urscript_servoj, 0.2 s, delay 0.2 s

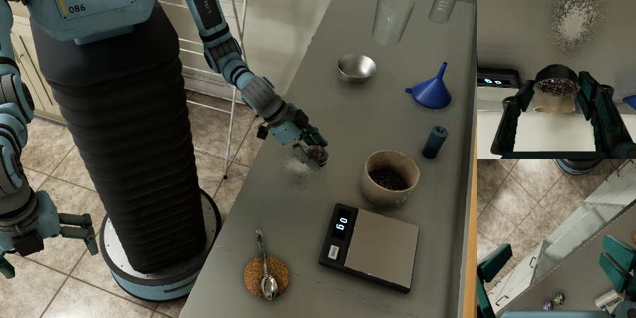R joints 70 0 45 0 -115 0, 553 -212 258, 0 0 -100, 0 100 0, 120. L joints 5 13 105 -20 -86 53, 415 390 86, 38 53 -76, -81 58 0, 64. Torso joints 500. Camera 982 -52 915, -59 24 -77, 40 92 -1
servoj([1.2162, -0.0001, 0.7923, -0.0003, -2.0094, 0.0000]) # right
rq_move(0) # right
servoj([0.0902, 0.2218, 1.8317, -0.3465, -1.4989, 0.9254]) # left
rq_move(120) # left
set_torso([0.500])

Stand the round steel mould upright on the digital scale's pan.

servoj([1.2149, 0.0002, 0.7956, 0.0000, -2.0112, -0.0002]) # right
servoj([0.1895, 0.2486, 1.7362, -0.2792, -1.4386, 0.8338]) # left
rq_move(140) # left
